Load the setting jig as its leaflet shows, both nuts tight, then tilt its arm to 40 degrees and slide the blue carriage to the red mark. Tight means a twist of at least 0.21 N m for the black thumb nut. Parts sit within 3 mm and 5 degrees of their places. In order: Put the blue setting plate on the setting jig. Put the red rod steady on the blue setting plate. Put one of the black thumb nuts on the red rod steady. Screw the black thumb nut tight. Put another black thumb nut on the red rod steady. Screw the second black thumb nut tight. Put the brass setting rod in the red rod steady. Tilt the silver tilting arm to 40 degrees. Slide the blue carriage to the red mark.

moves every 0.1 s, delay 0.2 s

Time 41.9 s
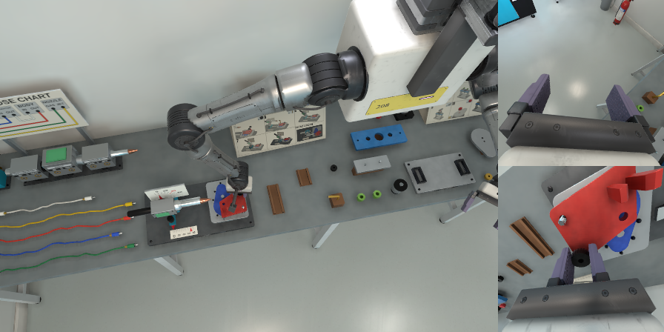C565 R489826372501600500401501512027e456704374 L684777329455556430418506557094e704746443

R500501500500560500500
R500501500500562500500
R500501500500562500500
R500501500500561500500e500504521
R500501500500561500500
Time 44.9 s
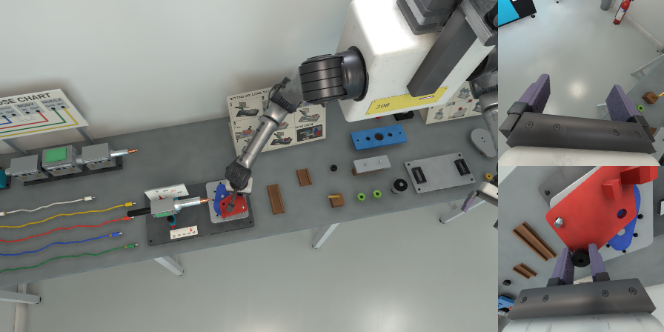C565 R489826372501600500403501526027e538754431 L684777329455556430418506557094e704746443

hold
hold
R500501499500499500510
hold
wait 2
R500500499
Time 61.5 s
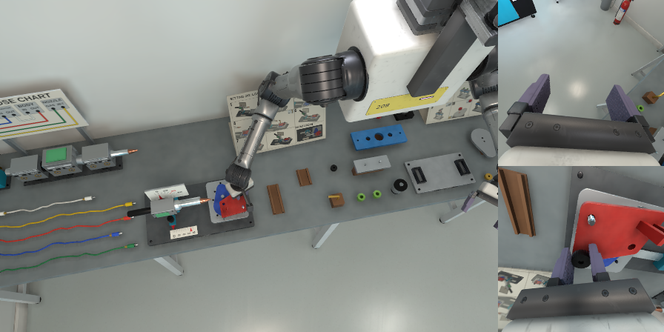C565 R489827372501600501406501465028e529751435 L684777329455556430418506557094e704747443

R500500500500540500500
R500500500500523500500
hold
hold
R500500500500499500510
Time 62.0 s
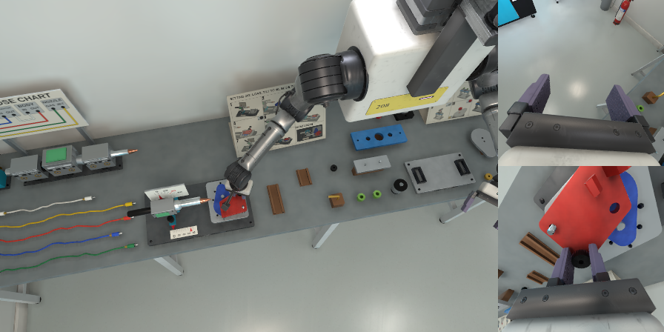C565 R489827372501600500406501533028e542756428 L684777329455556430418506557094e704746443

hold
hold
hold
hold
R500500500
R500500500500498500500
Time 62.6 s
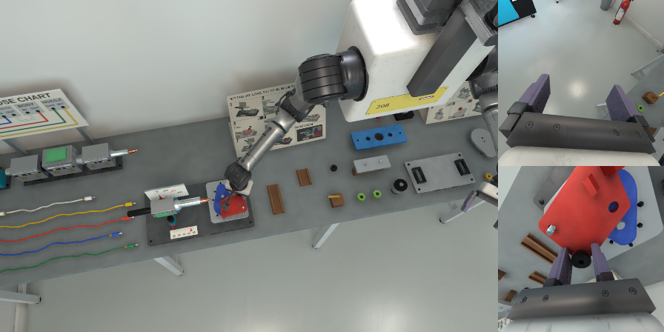C565 R489827372501600500406501533038e542756428 L684777329455556430418506557094e704746443

R500500500500485500500
R500500500500470501500e479491515
R500500500500455501500
R500499500500446500500
R500499500500441499500e452479519
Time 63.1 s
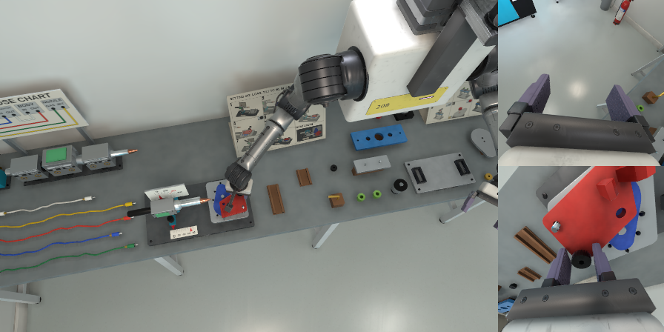C565 R489827372500600501401500512038e538754431 L684777329455556430418506557094e704746443

R501500501500440499500
R500500501500440500500
R501500500500440500500e448474505
R500500500500440499500
R499499501500440499500
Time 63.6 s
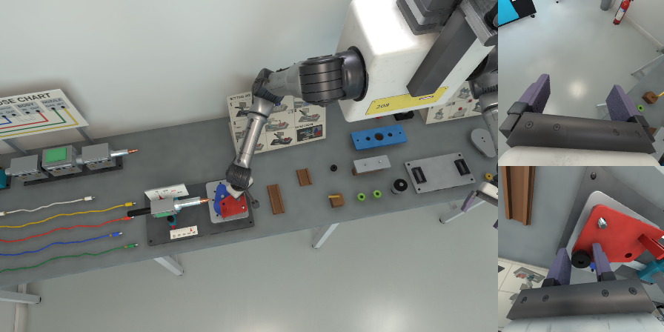C565 R489827372499600501439500421038e515744440 L684777329455556430418505557094e705746443

R500499501500441499500
R500500500500440500500e449471482
R499500500500440500500
R499500500500440500500
R500500501500441499500
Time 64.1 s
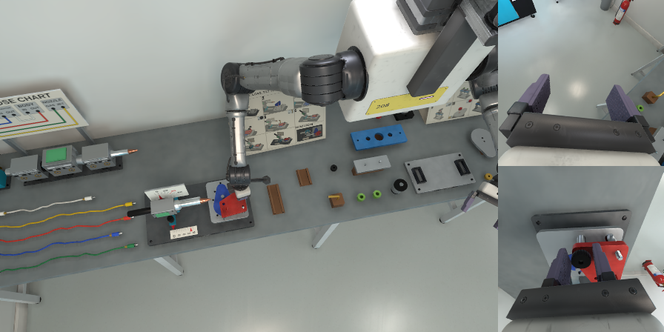C565 R489827372499600500541501409038e488730435 L684777329455556430418506557094e704746443

R500500501500440499500
R499499500501440500500
R499499499500441500500
R499499499500441500500
R499500500500440500500
